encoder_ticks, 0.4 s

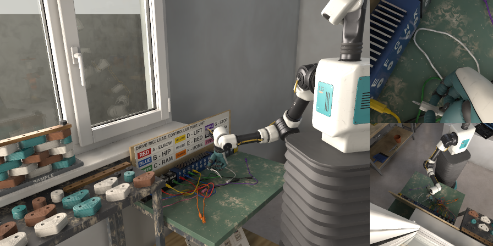R joints -5 34 92 20 -83 154, 365 -486 54, 57 10 -82, -67 -52 -53, 0, tips 18 34 106, 19 55 108, 6 45 63, -10 43 56, -22 42 51. Torso joints 385. Base. Camera 685 920 783, -13 -94 -30, -99 15 -4
1986,2433,3100,2272,1103,3799,0,18,34,106,19,55,108,6,45,63,-10,43,56,-22,42,51,385,0,0,2048

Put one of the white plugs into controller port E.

2087,2426,2947,2285,1138,3735,0,21,57,92,24,33,91,6,45,63,-10,43,55,-22,42,51,385,0,0,2048
